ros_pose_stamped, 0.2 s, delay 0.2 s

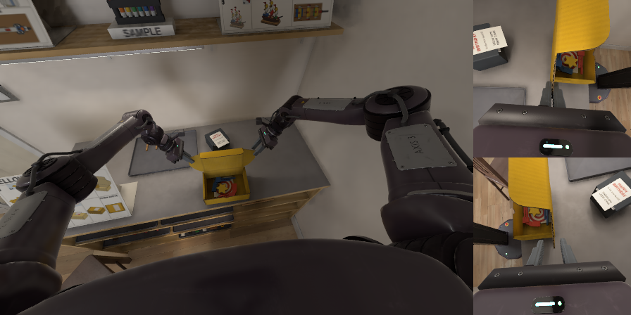R 584 -171 1002, -7 53 -84, 100 -1 -9, 32. L 587 139 980, -8 -53 -85, -100 1 9, 3. Base. Head -9 54. Camera 131 -11 1608, 57 -9 -82, -15 -99 0
right_pose: {position: {x: 0.5840, y: -0.1706, z: 1.0017}, orientation: {x: -0.690, y: -0.667, z: -0.168, w: 0.225}}
right_gripper: {position: 0.0323}
left_pose: {position: {x: 0.5869, y: 0.1390, z: 0.9798}, orientation: {x: 0.684, y: -0.675, z: 0.163, w: 0.224}}
left_gripper: {position: 0.0025}
base: {forward: 0.0000, left: 0.0000, turn_left: 0.000}
head: {pan: -0.150, tilt: 0.950}

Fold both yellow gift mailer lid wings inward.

right_pose: {position: {x: 0.5817, y: -0.1589, z: 0.9835}, orientation: {x: -0.690, y: -0.667, z: -0.167, w: 0.225}}
right_gripper: {position: 0.0353}
left_pose: {position: {x: 0.5867, y: 0.1392, z: 0.9798}, orientation: {x: 0.684, y: -0.674, z: 0.163, w: 0.224}}
left_gripper: {position: 0.0041}
base: {forward: -0.0002, left: -0.0002, turn_left: 0.000}
